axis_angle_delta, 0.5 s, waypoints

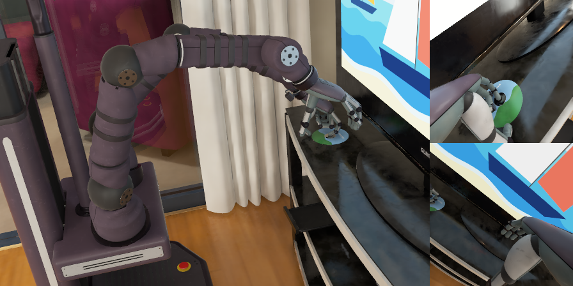R 628 -252 861, 0 0 -100, 100 0 0, 114, tips 15 -24 137, 21 109 141, 4 109 141, -13 110 136, -28 111 118. L 739 113 631, -5 -7 -100, -92 40 2, 33, tips 15 -8 126, 15 -76 127, 7 -35 80, -9 -32 70, -22 -32 63. Camera 179 -1461 1534, 12 87 -47, 97 -19 -12

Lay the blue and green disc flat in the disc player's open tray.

right position: 0.0 0.0 0.0
left position: 0.0 0.1 -0.8; rotation: 0.31 0.95 -0.05 0.2; gripper: 2.4; thumb: 0.0 -0.5 -0.3; index: 0.1 0.8 -0.5; middle: 0.0 0.0 -0.4; ring: 0.0 -0.1 -0.3; little: 0.0 0.0 -0.3
